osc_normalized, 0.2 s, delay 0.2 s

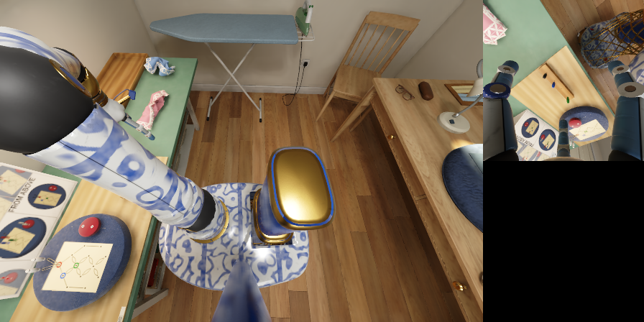R 331 -280 1040, 0 1 -100, -33 94 0, 142, tips 0 -82 146, 71 41 146, -71 41 146. Base. Head -92 63. Camera -62 88 1524, -1 -45 -89, -100 3 0

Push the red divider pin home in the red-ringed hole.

[-0.049, -0.060, 0.001, 0.009, 0.007, 0.091, -1.00, 0.000, 0.000, 0.000, 0.000, 0.000, 0.000, 0.000, 0.000, 0.000, 0.000, 0.000, 0.000, 0.000, 0.000]
